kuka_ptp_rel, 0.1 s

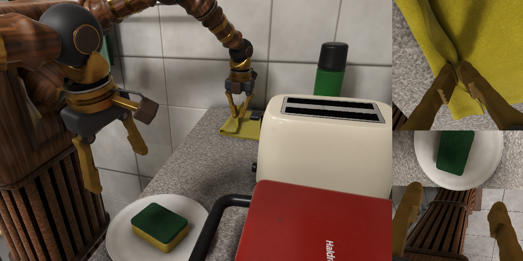R joints 107 48 80 119 104 77 -93, 400 -155 176, 0 17 -99, -30 -94 -16, 85. L joints 113 -7 -40 90 58 -48 26, 481 402 35, -1 0 -100, 100 -7 -1, 2. Torso joints 386. Camera 663 -480 430, -32 83 -45, 94 34 -5

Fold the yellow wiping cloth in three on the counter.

L: PTP_REL {A1 -0.04, A2 -0.04, A3 -0.06, A4 -0.01, A5 0.07, A6 -0.05, A7 -0.03}
L: GRIP(0.0)
